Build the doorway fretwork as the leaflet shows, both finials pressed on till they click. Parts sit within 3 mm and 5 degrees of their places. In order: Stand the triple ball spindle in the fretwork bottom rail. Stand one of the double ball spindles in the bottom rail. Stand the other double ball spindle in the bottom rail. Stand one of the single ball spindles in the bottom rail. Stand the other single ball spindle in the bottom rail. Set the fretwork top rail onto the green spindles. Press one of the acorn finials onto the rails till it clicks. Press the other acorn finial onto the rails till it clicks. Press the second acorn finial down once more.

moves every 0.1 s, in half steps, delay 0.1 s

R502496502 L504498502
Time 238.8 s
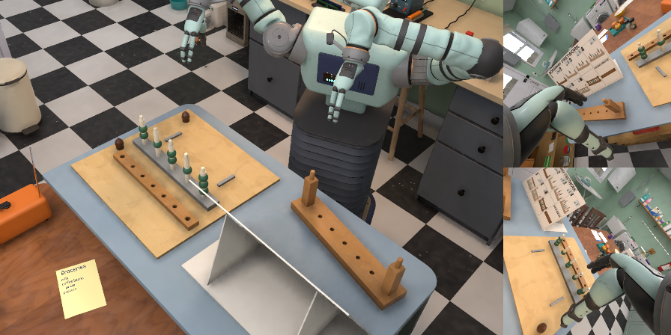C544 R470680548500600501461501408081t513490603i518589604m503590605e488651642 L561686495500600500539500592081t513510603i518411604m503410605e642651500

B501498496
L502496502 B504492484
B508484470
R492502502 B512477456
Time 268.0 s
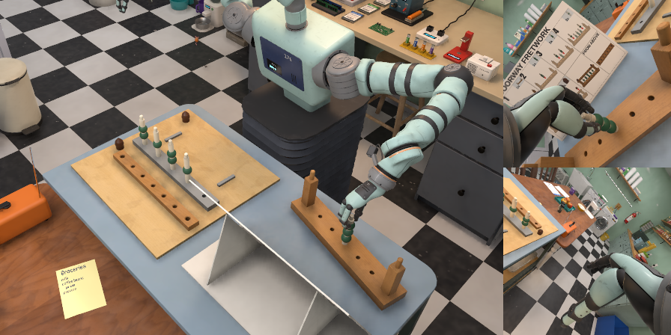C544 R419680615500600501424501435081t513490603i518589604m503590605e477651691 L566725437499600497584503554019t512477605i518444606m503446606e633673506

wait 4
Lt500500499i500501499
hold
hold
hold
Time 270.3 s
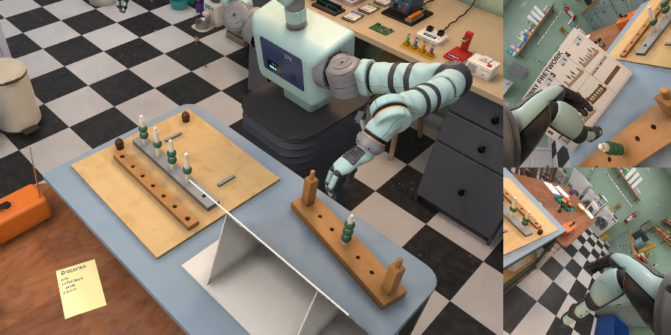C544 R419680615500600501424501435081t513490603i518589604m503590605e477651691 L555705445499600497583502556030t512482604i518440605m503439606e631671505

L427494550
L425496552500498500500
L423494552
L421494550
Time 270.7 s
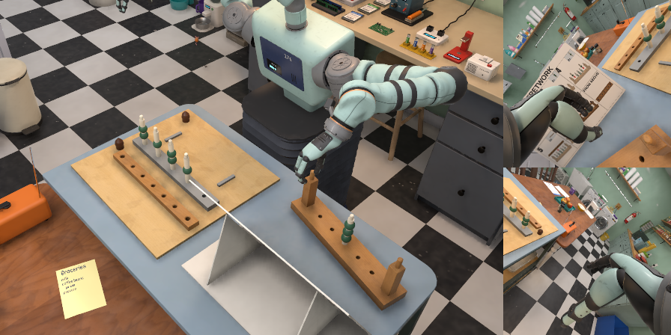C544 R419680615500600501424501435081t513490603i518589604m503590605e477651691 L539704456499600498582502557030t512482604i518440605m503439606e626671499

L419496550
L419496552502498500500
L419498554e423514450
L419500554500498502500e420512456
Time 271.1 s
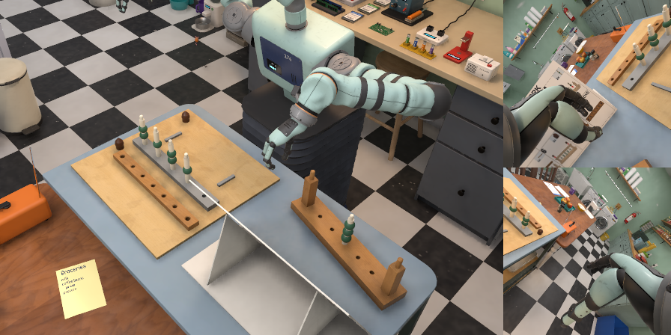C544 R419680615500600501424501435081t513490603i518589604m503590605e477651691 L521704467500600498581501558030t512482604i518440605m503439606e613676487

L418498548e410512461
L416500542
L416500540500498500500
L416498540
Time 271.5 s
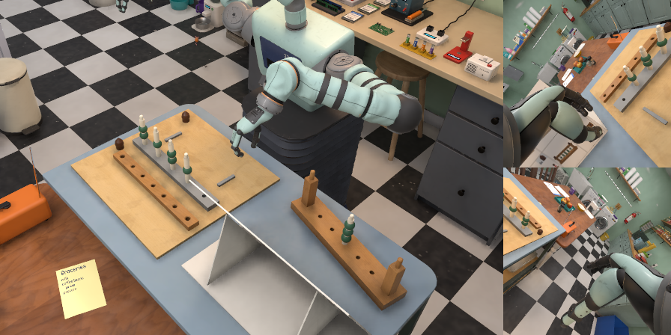C544 R419680615500600501424501435081t513490603i518589604m503590605e477651691 L502704477499600499581501559030t512482604i518440605m503439606e593678479

L418494542500498502500
L422496544
L426498542500498502500
L428498540
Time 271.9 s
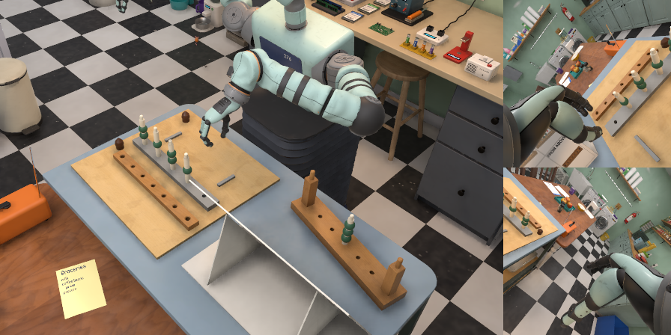C544 R419680615500600501424501435081t513490603i518589604m503590605e477651691 L483704486500600499580501560030t512482604i518440605m503439606e571678477

L432498538
L434498536
L438498533500498500500
L444500531
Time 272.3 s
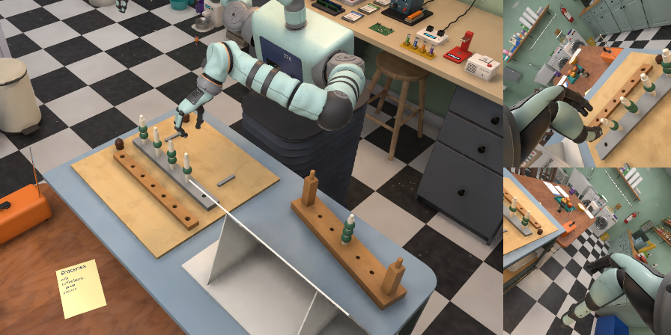C544 R419680615500600501424501435081t513490603i518589604m503590605e477651691 L467704495500600499579501561030t512482604i518440605m503439606e553677481

L449508527
L459520520
L476530509502500502500
L490538501
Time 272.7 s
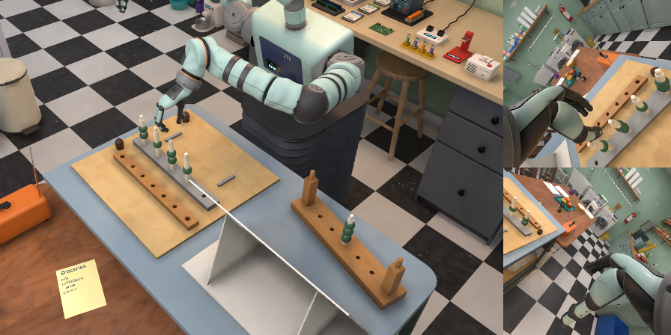C544 R419680615500600501424501435081t513490603i518589604m503590605e477651691 L455707501501600499579500562030t512482604i518440605m503439606e541677486

L500536498500498502500
L506526498
L506514500
hold
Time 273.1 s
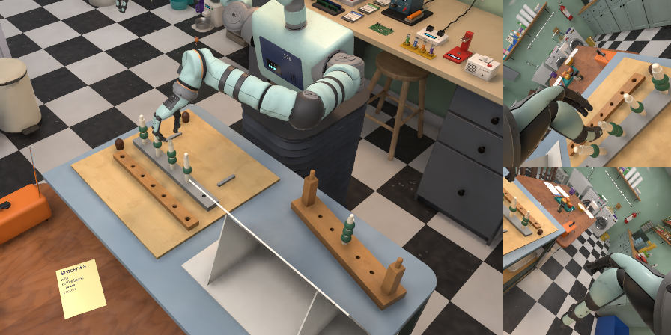C544 R419680615500600501424501435081t513490603i518589604m503590605e477651691 L454715501500600500578500563030t512482604i518440605m503439606e540682486

hold
hold
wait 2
L506498498
hold
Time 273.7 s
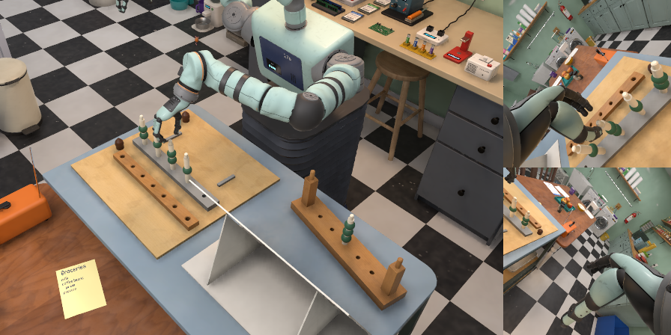C544 R419680615500600501424501435081t513490603i518589604m503590605e477651691 L454716501500600500578500563030t512482604i518440605m503439606e540682486

L504496498
hold
hold
L504506502t500498500i500502500m500503499
L504514504i500501500m500501499
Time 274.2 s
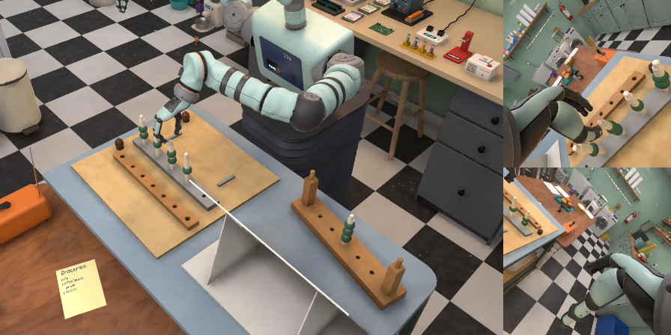C544 R419680615500600501424501435081t513490603i518589604m503590605e477651691 L454716501500600500578500563030t512482604i518440605m503439606e540682485

L506520502t501494499i500503499m500502499
L506524502t500497500i500502500m500502500
L504524500t500498500m500501500
L504524500t500501501i500499501m500501501
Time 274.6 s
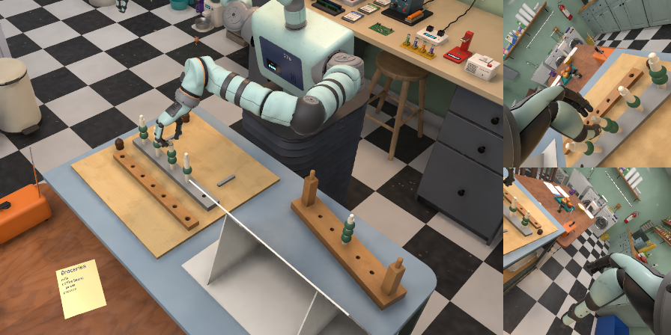C544 R419680615500600501424501435081t513490603i518589604m503590605e477651691 L455720501500600500578500563023t513478604i518443604m503442605e541685485

L504520500t500499500i499500500
L502512502t500494499i500504499m500502500
L502504502t500500501i500501500m500501500
Lt500502501
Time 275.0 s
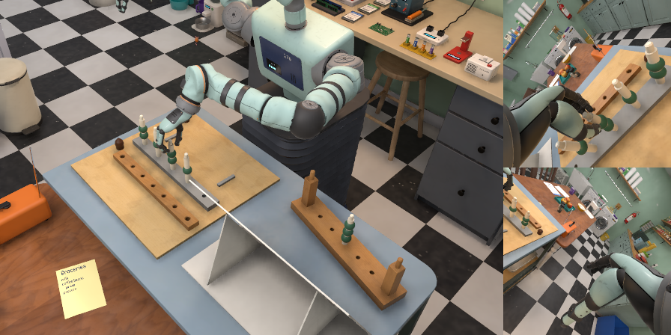C544 R419680615500600501424501435081t513490603i518589604m503590605e477651691 L455725502500600500578500563021t513477604i518443605m503443605e541687484

Lm500499500
Lt500501500
hold
L502496498
L500494498
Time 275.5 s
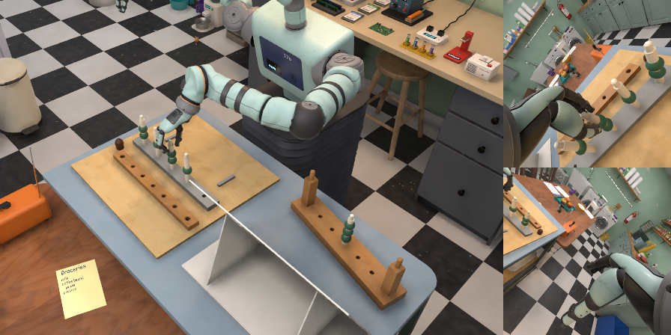C544 R419680615500600501424501435081t513490603i518589604m503590605e477651691 L454726502500600500578500563023t513478605i518443605m503443605e541687484

hold
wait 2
Lt500494500i500504500m500505500
hold
Li500505500m500505500
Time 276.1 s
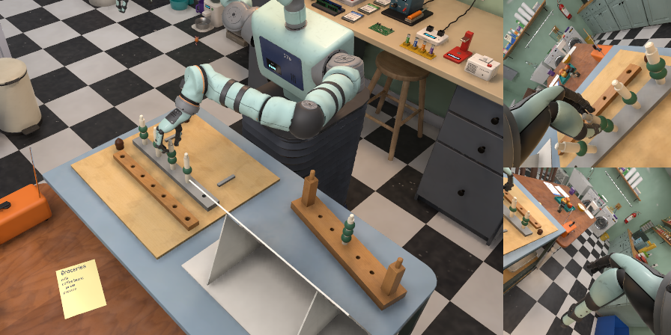C544 R419680615500600501424501435081t513490603i518589604m503590605e477651691 L454725501500600500578500563021t513477605i518444605m503444605e540687484

Lt500496499i500502500m500501500
Lt501492498i500504499m500502499
Lt501494498
Lt500497499i500503499
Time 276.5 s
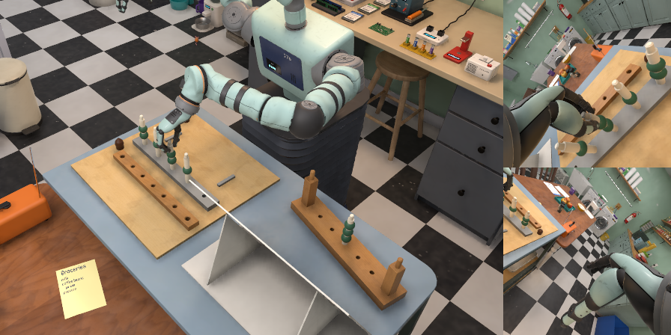C544 R419680615500600501424501435081t513490603i518589604m503590605e477651691 L454725501500600500578500563011t513471604i518448605m503448605e540687484

hold
hold
hold
L502488500t501496499
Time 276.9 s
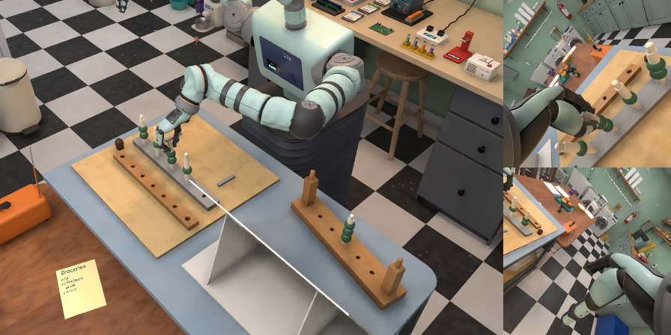C544 R419680615500600501424501435081t513490603i518589604m503590605e477651691 L454725501500600500578500563010t513471604i518448605m503449605e540687484

L502478500
L502470502i499503499
L502466502
L502464500m500501500
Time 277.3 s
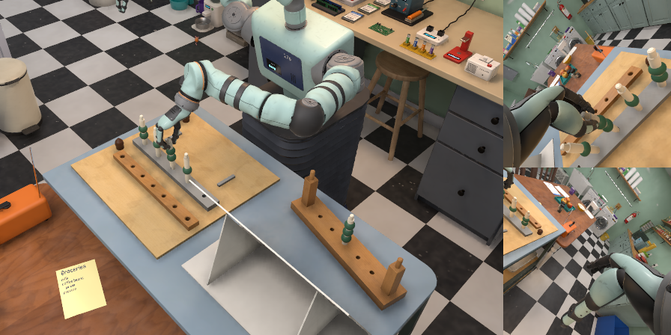C544 R419680615500600501424501435081t513490603i518589604m503590605e477651691 L454722501500600500578500563010t513471604i518448605m503449605e540685485

L504462500500502500500i500504499
L504458500
L504456500
L504454500
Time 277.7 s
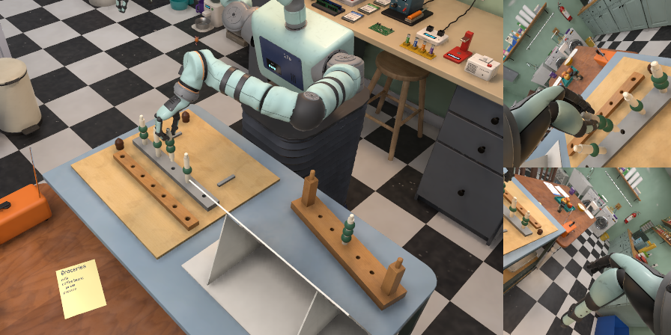C544 R419680615500600501424501435081t513490603i518589604m503590605e477651691 L454714501500600500579500562010t513471604i518448605m503449605e540681486

L504452500t500495499
L504448500
L504442500500502502500m500501500
L508438498t501495499i500504499
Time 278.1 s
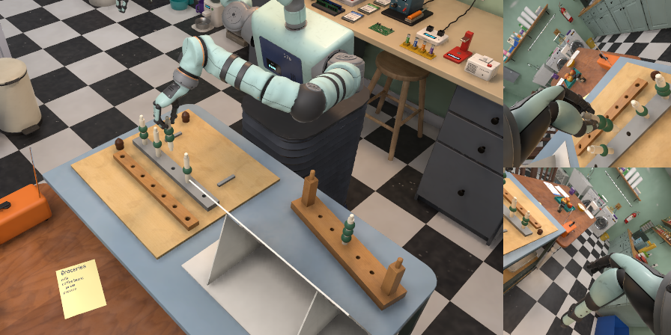C544 R419680615500600501424501435081t513490603i518589604m503590605e477651691 L454704501500600500579500562009t512471604i518448605m503449605e540676487

L514438495
L527446487498500500500t501497499i500503499
L543458476t501498499i500502499
L554474467500502500500t500499500i500502500
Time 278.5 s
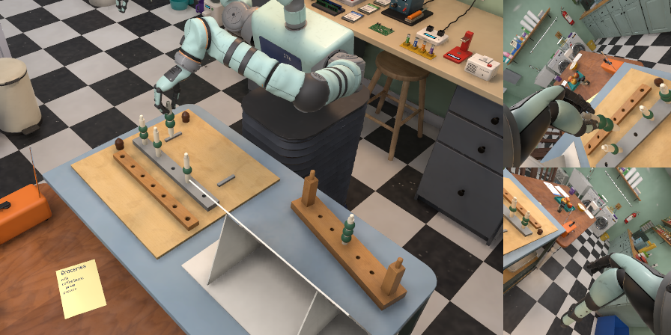C544 R419681615500600500424501435081t513490603i518589604m503590605e477651691 L457691500499600499579501561009t513471604i518448605m503449605e543670488

L560488463
L564496459t500496499i499503499
L564498459t501497499i499502499
L564496463500502500500
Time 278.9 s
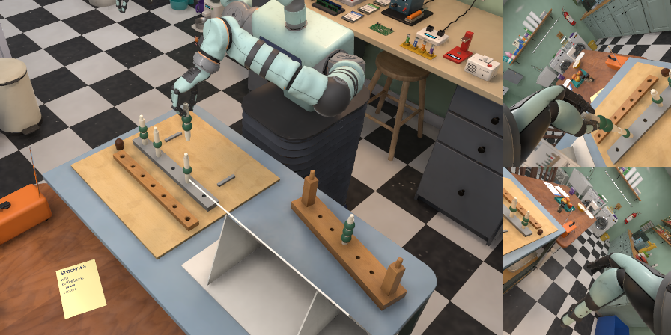C544 R419680615500600500424501435081t513490603i518589604m503590605e477651691 L469688492499600499580501560010t512472605i518449605m503449605e555670483

L564496465i500502500
L564498463t500498500
L566498460t500497500
L568498458
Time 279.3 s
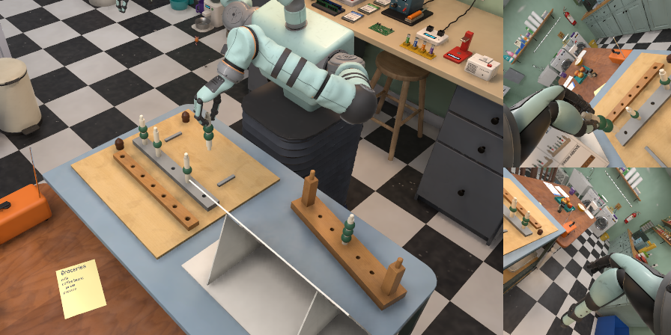C544 R419680615500600500424501435081t513490603i518589604m503590605e477651691 L483688483498600499580502560010t513472605i518448606m503450605e570672479

L568498458t500498499
L568500458500502500500
L568500458
L568498460i500501499
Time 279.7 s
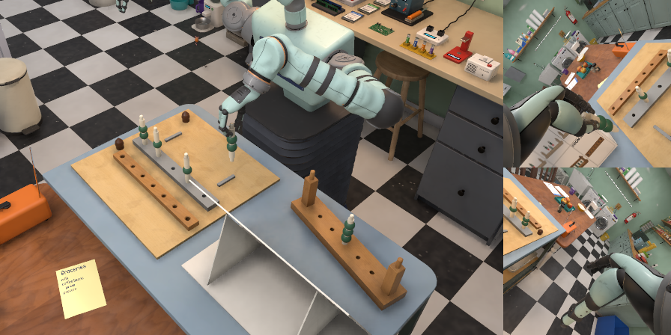C544 R419680615500600500424501435081t513490603i518589604m503590605e477651691 L498689473498600499581502559010t513472605i518448606m503450605e586674479

L570494462t500498500
L572496462500502498500
L572498462t500497500i500502500
L570500462t500497499
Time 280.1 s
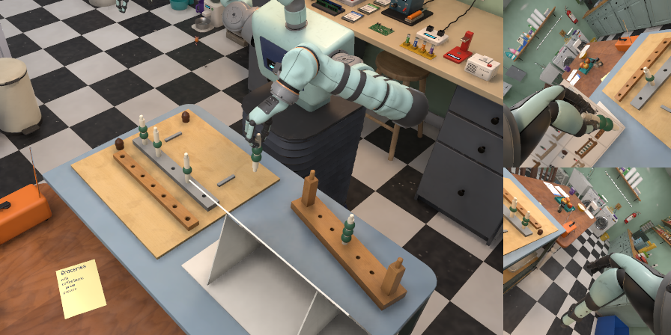C544 R419680615500600501424501435081t513490603i518589604m503590605e477651691 L513689464498600499581502558010t513472605i518448605m503450605e601675482

L568500462498500500500
L568498462t500498499
L568496460500502500500
L568494458
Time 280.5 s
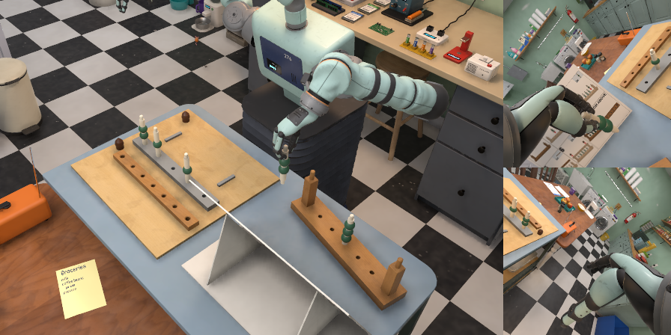C544 R419680615500600501424501435081t513490603i518589604m503590605e477651691 L528689455498600498582503558010t513472605i518448606m503450605e614674489

L570494458
L568494460t500498500i500501500
L566492460
L564494461498502500500
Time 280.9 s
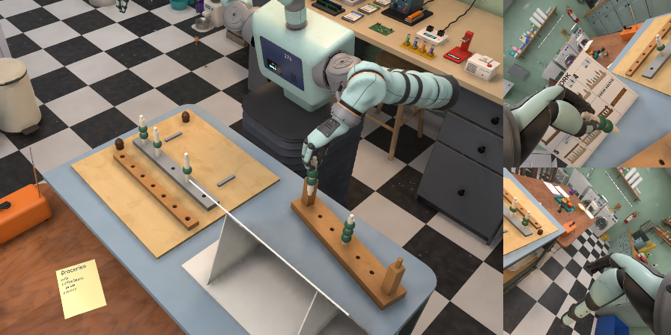C544 R419680615500600501424501435081t513490603i518589604m503590605e477651691 L543689446498600499582503557010t513472605i518448606m503450605e622672495

L562496463
L562496465
L562494467
L558496469
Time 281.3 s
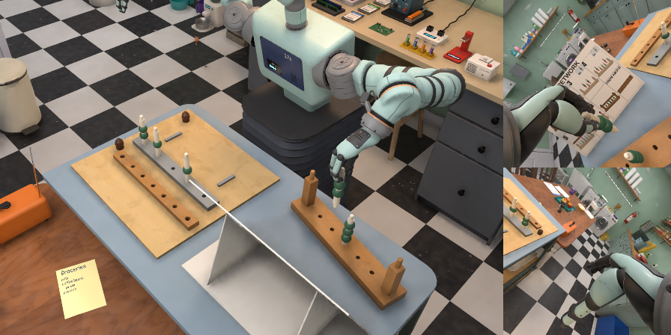C544 R419680615500600501424501435081t513490603i518589604m503590605e477651691 L557688437497600498583503556010t513472605i518448606m503450605e625671499

L554500469500500500500
L548512469
L541524472
L527536483498502498500
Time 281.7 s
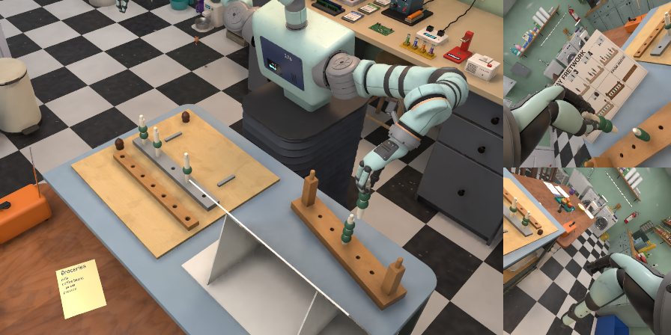C544 R419680615500600501424501435081t513490603i518589604m503590605e477651691 L569689429497600499583503556010t513472605i518448606m503450605e626671500

L516544493e508508504
L506546500
L502544502
L500544504
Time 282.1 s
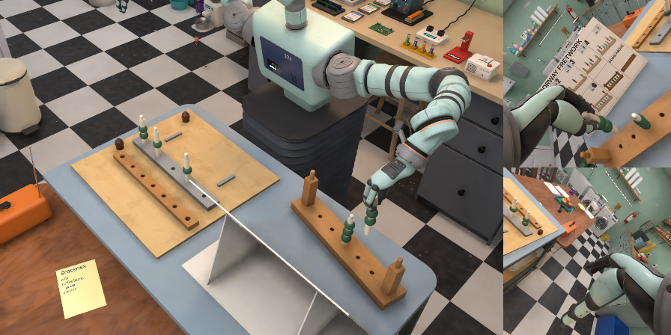C544 R419680615500600501424501435081t513490603i518589604m503590605e477651691 L573699426498600498584503555010t513472605i518448606m503450605e628672501

L500542506
L500540506500502502500
L502536504
L502532504
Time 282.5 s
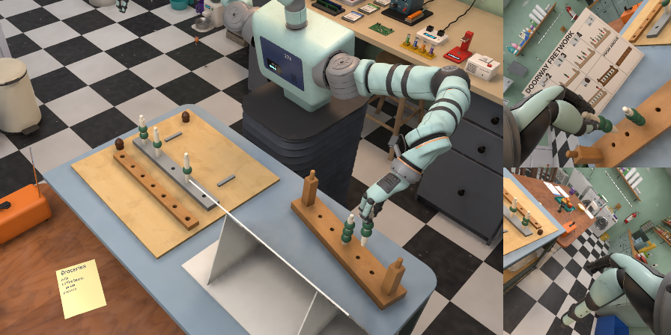C544 R419680615500600501424501435081t513490603i518589604m503590605e477651691 L573710427497600498584503554010t513472605i518448606m503450605e630672503

L502526504
L502520502
L502516502
L500508504
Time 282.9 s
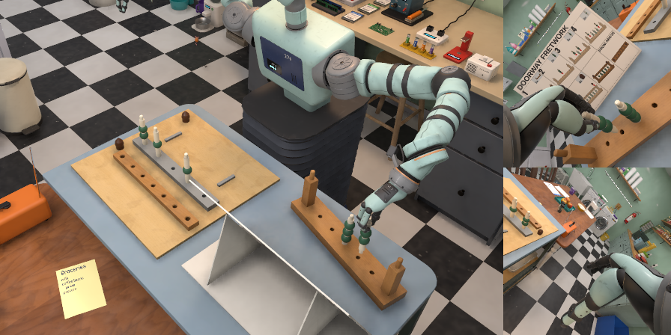C544 R419680615500600501424501435081t513490603i518589604m503590605e477651691 L573716427497600498584504554010t513472605i518448606m503450605e630673503

hold
hold
L502496502
L502498502
L500504504
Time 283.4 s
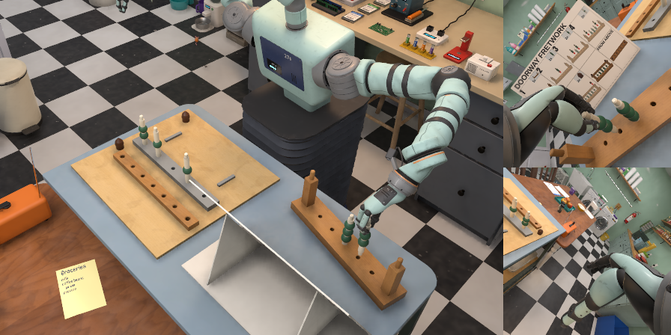C544 R419680615500600501424501435081t513490603i518589604m503590605e477651691 L573718427497600498584504554010t513472605i518448606m503450605e630673503

L498510506
L498512504
L498510502
hold
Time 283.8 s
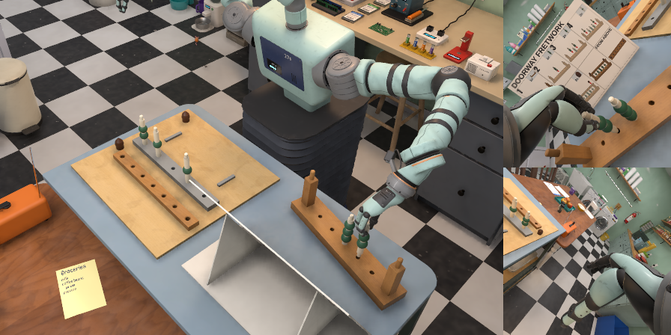C544 R419680615500600501424501435081t513490603i518589604m503590605e477651691 L573720427497600498584504554010t513472605i518448606m503450605e630673503

hold
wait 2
L500496504
L498496506
hold
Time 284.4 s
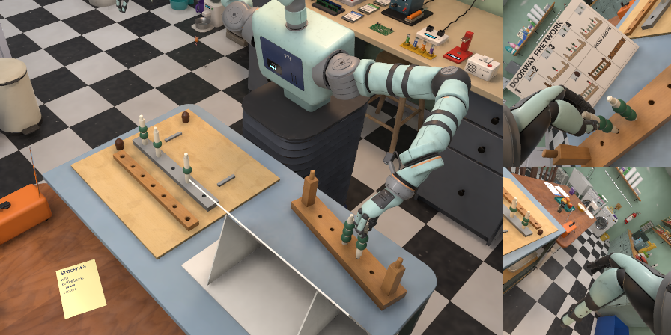C544 R419680615500600501424501435081t513490603i518589604m503590605e477651691 L573721427497600498584504554010t513472605i518448606m503450605e630673503

hold
hold
L502496500
hold
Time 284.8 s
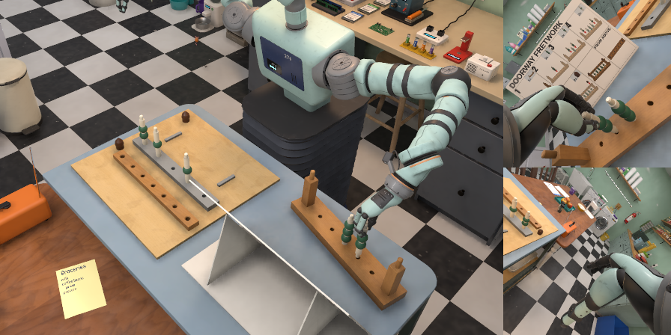C544 R419680615500600501424501435081t513490603i518589604m503590605e477651691 L572721428497600498584504554010t513472605i518448606m503450605e630673503

hold
hold
L500498502
L502500502
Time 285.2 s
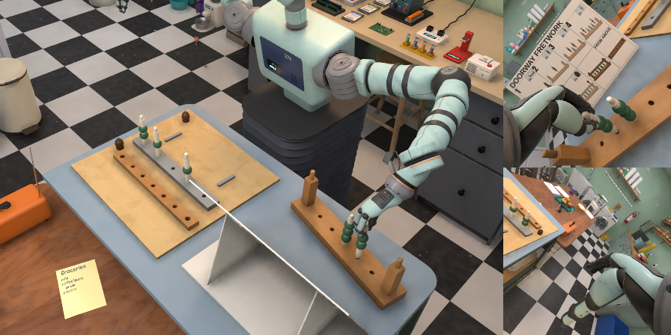C544 R419680615500600501424501435081t513490603i518589604m503590605e477651691 L573721427497600498584504554010t513472605i518448606m503450605e630673503

L502500502
L500500500
hold
L500500502
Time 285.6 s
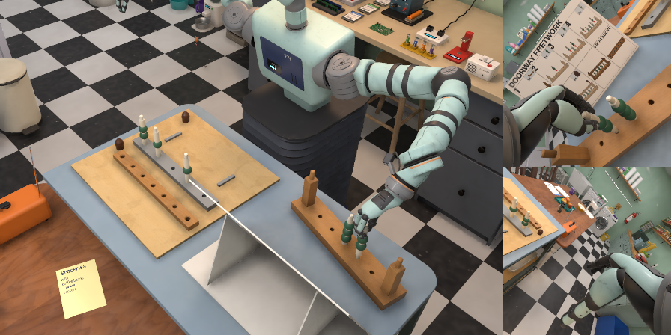C544 R419680615500600501424501435081t513490603i518589604m503590605e477651691 L573722427497600498584504554010t513472605i518448606m503450605e630673503

L500502502
hold
L502500502
hold
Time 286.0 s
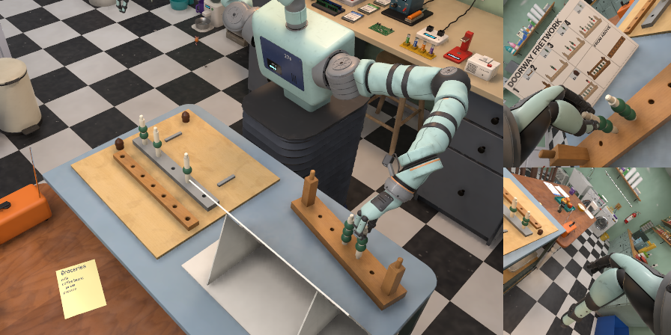C544 R419680615500600501424501435081t513490603i518589604m503590605e477651691 L572723427497600498584504554010t513472605i518448606m503450605e630673503

hold
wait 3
L500498502
L502500500
L502502500
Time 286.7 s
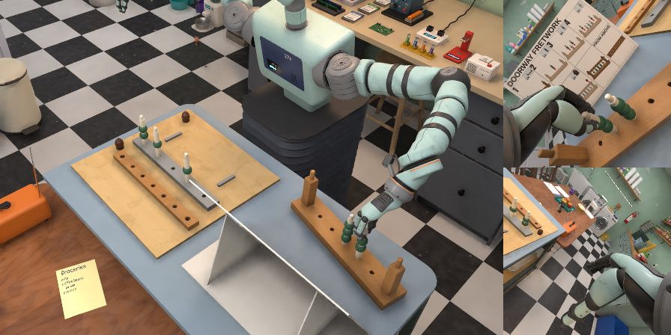C544 R419680615500600501424501435081t513490603i518589604m503590605e477651691 L573723427497600498584504554010t513472605i518448606m503450605e630673503

L502502500
L502502500
hold
L500500502
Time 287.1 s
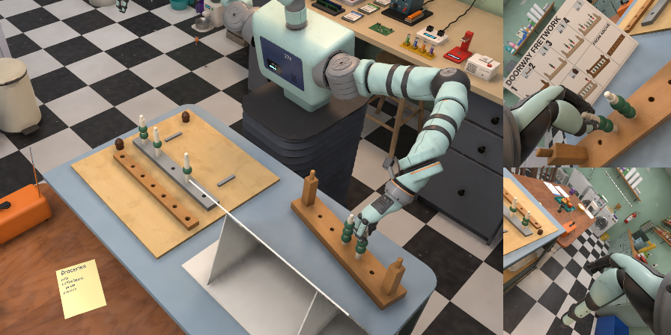C544 R419680615500600501424501435081t513490603i518589604m503590605e477651691 L573725426497600498584504554010t513472605i518448606m503450605e630673502

L500502504
hold
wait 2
Lt500499500i500501500
Lt500501500i500501500
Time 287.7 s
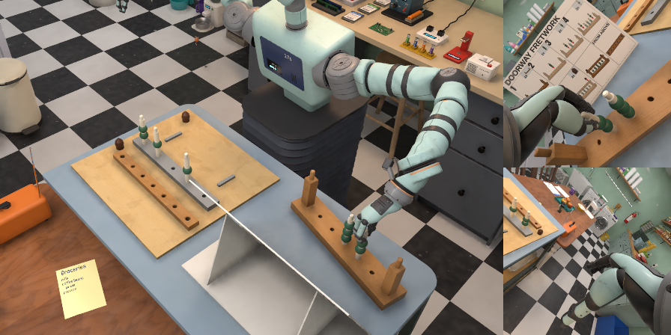C544 R419680615500600501424501435081t513490603i518589604m503590605e477651691 L573725427497600498584504554011t512472605i518448606m503450605e630673502

Li500499500m500499500
Lt500502500i500498500m500498500
Lt500502500i500497500m500497500
Lt500504500i500496500m500496500
Lt500508499i500492499m500491500
Lm500493500
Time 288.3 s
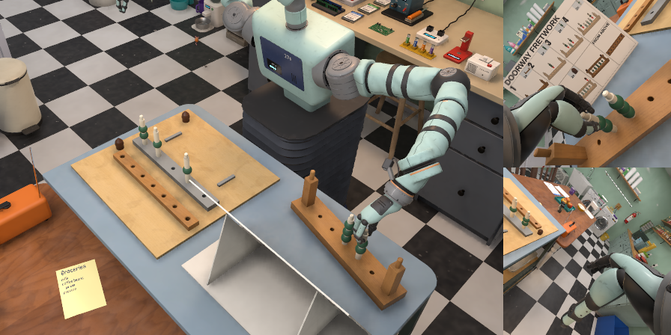C544 R419680615500600501424501435081t513490603i518589604m503590605e477651691 L573725427497600498584504554016t512475605i518445606m503447605e630673502

Li500496500
hold
hold
hold
hold
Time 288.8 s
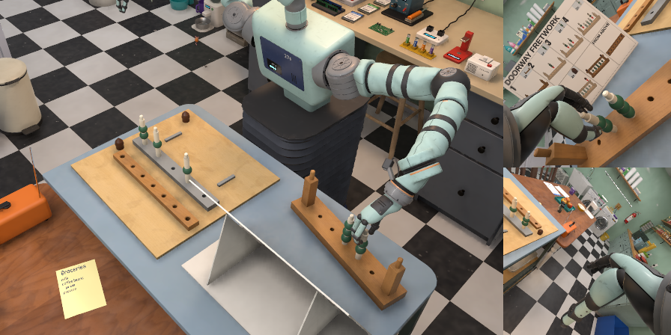C544 R419680615500600501424501435081t513490603i518589604m503590605e477651691 L573725427497600498584504554030t512482604i518439606m503440605e630673502

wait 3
L502486500
L502472500
L502464500
L502458500
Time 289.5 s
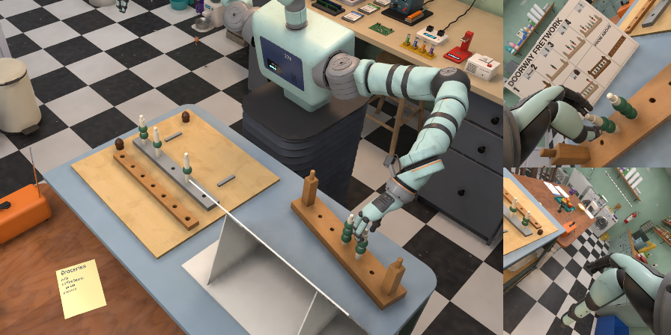C544 R419680615500600501424501435081t513490603i518589604m503590605e477651691 L573722426497600498584504554030t512482604i518439606m503440605e630673502

L500452502
L498448506
L492446508
L485446513
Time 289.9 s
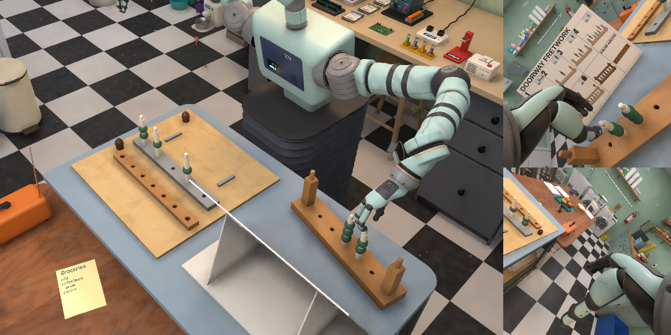C544 R419680615500600501424501435081t513490603i518589604m503590605e477651691 L573712427497600498584504554030t512482604i518439606m503440605e630672503

L469456524
L456468532
L446484541
L442496547
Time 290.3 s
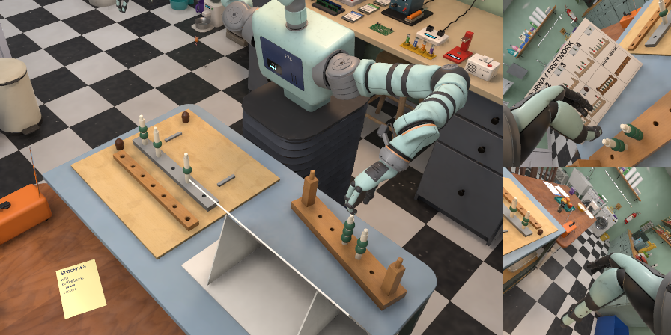C544 R419680615500600501424501435081t513490603i518589604m503590605e477651691 L565704432497600498584504554030t512482604i518439606m503440605e629671503

L442500549502500500500
L440498549
L436496547
L432496550500500500500
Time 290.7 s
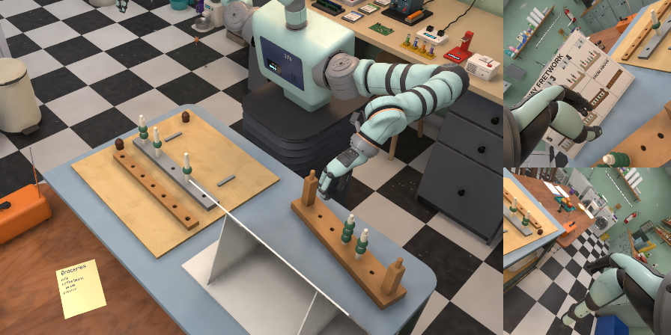C544 R419680615500600501424501435081t513490603i518589604m503590605e477651691 L551704442498600498584503554030t512482604i518439606m503440605e628670502

L429496552
L429496554
L427498554
L425496554
